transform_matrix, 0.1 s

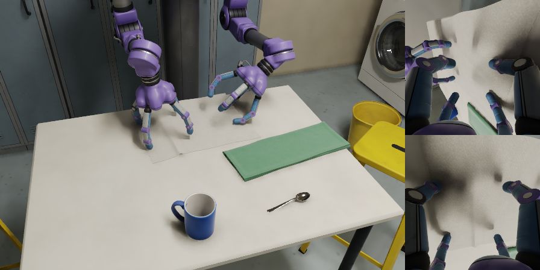R 415 -192 28, 0 15 -99, 67 73 11, 180, tips 0 -100 179, 99 0 179, 0 99 179, -100 0 179. L 408 36 51, 3 -76 -65, -73 42 -54, 108, tips 0 63 179, 64 0 179, 0 -64 179, -65 0 179. Camera 1371 -391 769, -73 26 -63, 33 94 1
right matrix: -0.738 0.674 -0.002 0.415 0.667 0.730 0.150 -0.192 0.102 0.109 -0.989 0.028; gripper: 0.180; thumb: 0.000 -0.100 0.179; index: 0.099 0.000 0.179; middle: 0.000 0.099 0.179; ring: -0.100 0.000 0.179
left matrix: -0.684 -0.729 0.034 0.408 -0.488 0.423 -0.763 0.036 0.542 -0.539 -0.645 0.051; gripper: 0.108; thumb: 0.000 0.063 0.179; index: 0.064 0.000 0.179; middle: 0.000 -0.064 0.179; ring: -0.065 0.000 0.179

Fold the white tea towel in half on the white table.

right matrix: -0.738 0.675 -0.007 0.414 0.666 0.730 0.157 -0.192 0.111 0.111 -0.988 0.026; middle: 0.000 0.100 0.179; ring: -0.099 0.000 0.180
left matrix: -0.683 -0.730 0.033 0.409 -0.508 0.442 -0.739 0.042 0.525 -0.522 -0.673 0.048; gripper: 0.112; thumb: 0.000 0.067 0.179; index: 0.065 0.000 0.179; middle: 0.000 -0.065 0.179; ring: -0.064 0.000 0.179
